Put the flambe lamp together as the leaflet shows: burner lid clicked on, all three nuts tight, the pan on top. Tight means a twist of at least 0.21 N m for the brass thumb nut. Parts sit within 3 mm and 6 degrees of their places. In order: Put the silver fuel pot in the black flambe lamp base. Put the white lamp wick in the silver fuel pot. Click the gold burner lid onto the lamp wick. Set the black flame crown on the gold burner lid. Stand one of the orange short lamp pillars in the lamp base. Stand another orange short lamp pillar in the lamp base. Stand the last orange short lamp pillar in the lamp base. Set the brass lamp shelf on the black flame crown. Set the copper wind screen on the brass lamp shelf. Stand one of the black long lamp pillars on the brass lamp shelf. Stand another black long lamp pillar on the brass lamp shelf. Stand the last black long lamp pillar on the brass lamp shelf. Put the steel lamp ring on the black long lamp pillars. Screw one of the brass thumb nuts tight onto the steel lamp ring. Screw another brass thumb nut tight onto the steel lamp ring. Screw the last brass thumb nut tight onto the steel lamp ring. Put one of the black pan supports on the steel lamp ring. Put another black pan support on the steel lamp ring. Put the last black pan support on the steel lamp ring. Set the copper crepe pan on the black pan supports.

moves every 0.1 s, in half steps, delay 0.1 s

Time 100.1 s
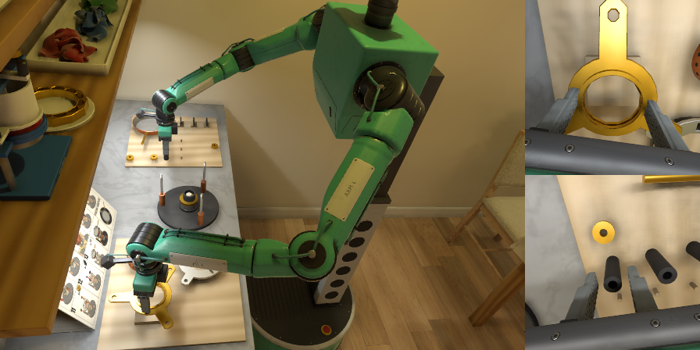C540 R444743552500600500485500599036e511662613 L464731389499600500503500600079e556660374

L502416514
L504420528
L507428540
L508442556
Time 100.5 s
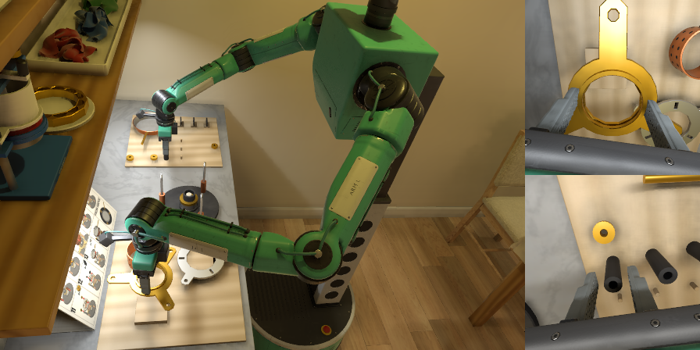C540 R444743552500600500485500599036e511662613 L465714394499600500503500600079e556656371

L509454569500502500500
L509472576
L510484577500504500500
L511492580
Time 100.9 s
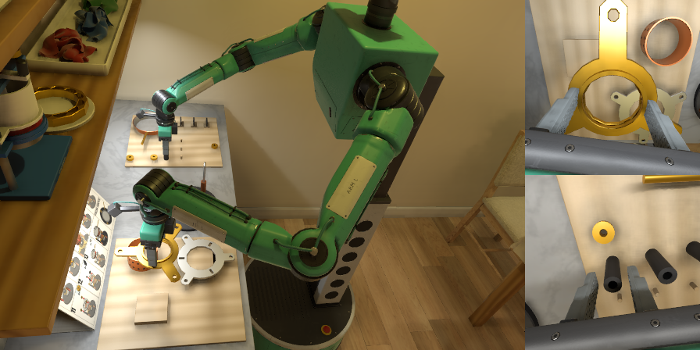C540 R443743552500600500485500599036e510662613 L466708410499600500505500600079e553657374

L513496580500502500500e477512525
L512498581500504500500
L511498580500504500500
L509498582500504500500
